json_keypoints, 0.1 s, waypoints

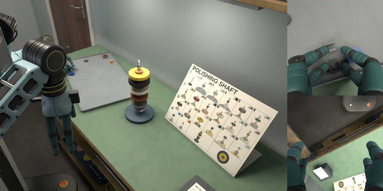R 338 -332 353, 0 0 -100, 0 100 0, 112, tips 19 -66 131, 19 66 131, -19 66 131, -19 -66 131. L 257 582 29, 50 -2 -86, -5 -100 0, 21, tips 19 18 131, 19 -19 131, -19 -19 131, -19 20 131. Base. Camera 453 -816 812, 16 78 -60, 98 -20 0
{"right": {"points": [338.6, -332.0, 472.7, 338.4, -397.8, 352.7, 338.4, -266.1, 352.7], "thumb": [18.6, -65.9, 131.2], "index": [18.6, 65.7, 131.2], "middle": [-18.6, 65.7, 131.2], "ring": [-18.6, -65.7, 131.2]}, "left": {"points": [196.6, 584.5, 132.6, 255.9, 561.5, 28.9, 257.8, 602.0, 28.9], "thumb": [18.6, 18.1, 131.2], "index": [18.6, -18.7, 130.9], "middle": [-18.6, -19.1, 131.2], "ring": [-18.6, 19.6, 131.5]}, "base": [0.0, 0.0, 0.000]}

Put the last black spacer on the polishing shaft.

{"right": {"points": [339.1, -332.4, 472.4, 339.0, -398.2, 352.4, 339.1, -266.5, 352.4]}, "left": {"points": [197.0, 585.5, 132.0, 256.1, 567.8, 28.0, 257.8, 596.3, 28.1], "thumb": [18.6, 12.0, 129.2], "index": [18.6, -9.8, 127.9], "middle": [-18.6, -9.0, 127.5], "ring": [-18.6, 8.3, 127.7]}, "base": [-0.1, 0.1, 0.000]}
